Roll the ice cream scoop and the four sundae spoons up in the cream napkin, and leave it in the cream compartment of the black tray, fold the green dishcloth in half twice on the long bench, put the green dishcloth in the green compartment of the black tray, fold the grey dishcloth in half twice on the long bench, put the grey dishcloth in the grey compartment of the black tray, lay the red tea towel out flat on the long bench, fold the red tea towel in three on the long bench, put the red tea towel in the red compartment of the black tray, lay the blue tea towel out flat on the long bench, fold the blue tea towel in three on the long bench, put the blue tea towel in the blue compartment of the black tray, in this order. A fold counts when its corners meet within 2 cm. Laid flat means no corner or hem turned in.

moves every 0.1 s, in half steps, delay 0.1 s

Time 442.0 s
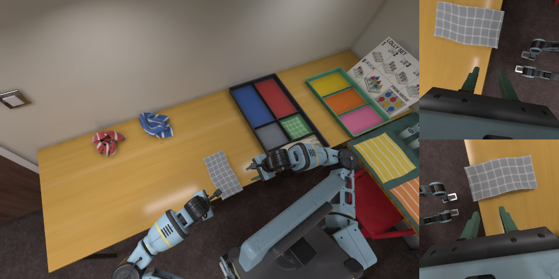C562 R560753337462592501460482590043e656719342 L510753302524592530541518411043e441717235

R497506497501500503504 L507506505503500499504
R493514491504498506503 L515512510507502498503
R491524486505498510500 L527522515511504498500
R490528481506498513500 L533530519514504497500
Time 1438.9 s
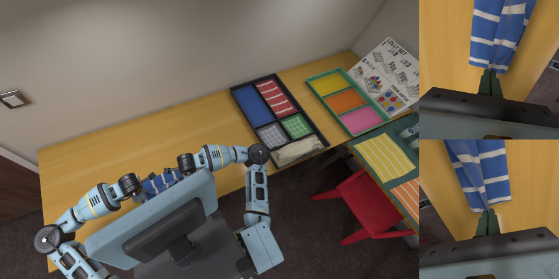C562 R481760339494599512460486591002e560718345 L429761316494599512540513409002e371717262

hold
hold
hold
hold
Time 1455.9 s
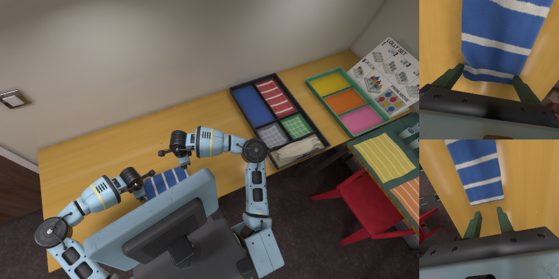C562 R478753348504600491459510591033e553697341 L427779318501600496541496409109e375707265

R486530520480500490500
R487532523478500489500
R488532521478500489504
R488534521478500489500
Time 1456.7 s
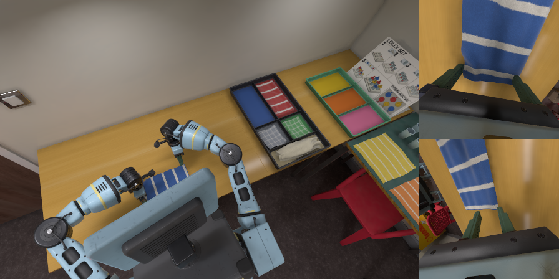C562 R472767357518589459463545582037e531712342 L427779319501600496541496409109e375707265

R501538498476500489504
R503532499482500491500
R502522501487500495497
R501512496493500497500
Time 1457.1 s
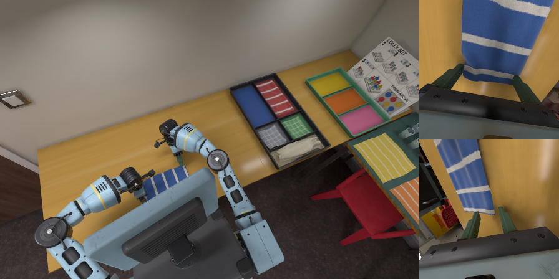C562 R472774357524580446467560573041e519721339 L427779319501600496541496409109e375707265

R500504494
R504500491
R504500489
R505500487
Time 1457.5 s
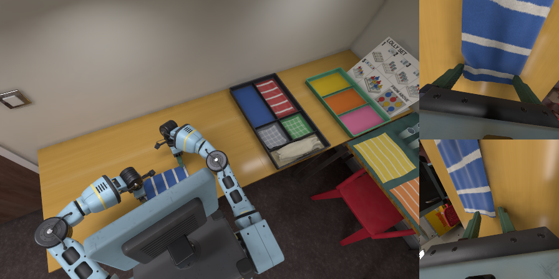C562 R473775355525579444468561572038e519723338 L427779319502600496541496409109e375707265

R505500487
R505500491
R502502494
R501502496
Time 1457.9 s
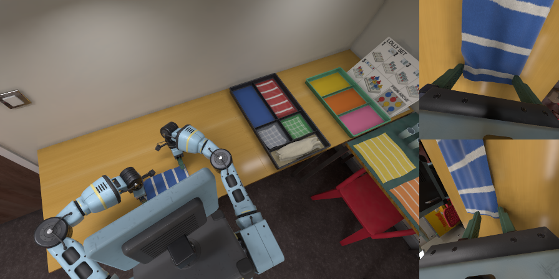C562 R474775353525579444468561572038e523722340 L427779319502600496541496409109e375707265

hold
hold
R497496507 L500498504
R494492515502498501500 L499496508500500500494
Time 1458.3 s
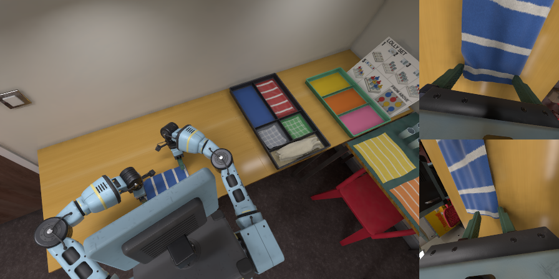C562 R474776353525579444468561572038e524722340 L427779319502600496541496409109e375707265

R495480513509500504500 L498488510502500501500
R497468507519500507500 L497480507504500501494
R499462504524500511500 L497474507506500502500
R499464502525500512506e550450511 L498474506504500501492
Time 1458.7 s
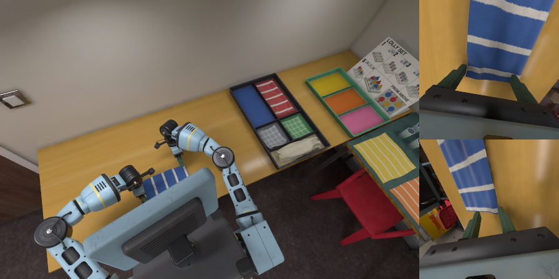C562 R473770355522585452465553577038e525718341 L426776320501600498541498409097e375706265

R505466498527500513500 L499482504
R512468492527500513509 L497492501502500501492
R517470489529500513500 L499496497
R520474486529500513508 L501500496499500502492
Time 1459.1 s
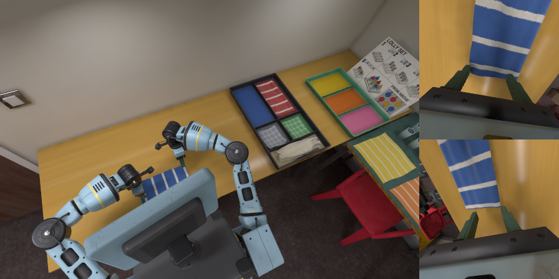C562 R475763354513595470461532586051e537708343 L426773321500600500541500409081e375704264

R520474486529500513500 L501502496
R518474486527500513500 L501504498500500500492
R514478486524500509500 L499516497
R509484488519500507500 L499528497500500500497
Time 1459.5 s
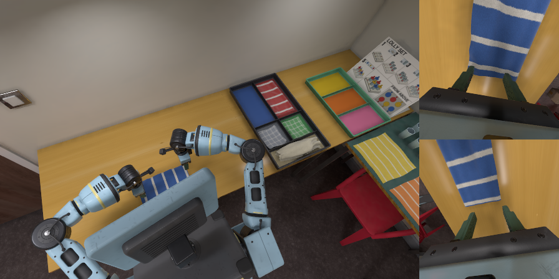C562 R479758351504600492459509591059e551700342 L426773321500600500541500409065e375704264

R503492493510500506500 L501530498e500508504
R501496496505500504504 L500524500e501504503
R501500498 L500514500
R501502498500500500497
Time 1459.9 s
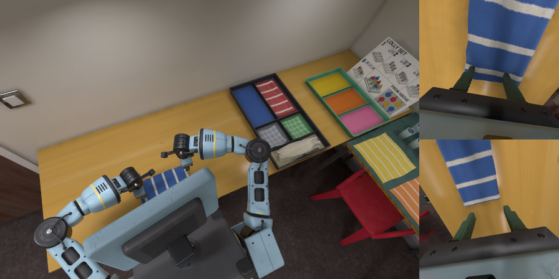C562 R480756350500600500459500591063e556697342 L426779320500600500541500409062e375706265

hold
hold
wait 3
L500502500
L500504500
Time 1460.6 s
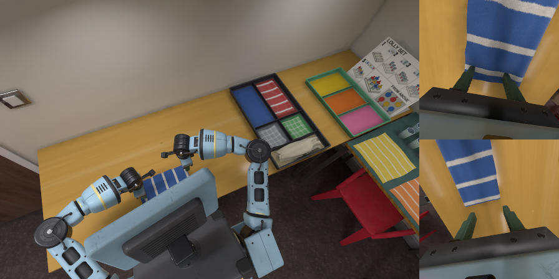C562 R480756350500600500459500591060e556698342 L426779320500600500541500409062e375707265

L500504500
L500504500
hold
L501504498500500500496
hold
L501504496500500500494
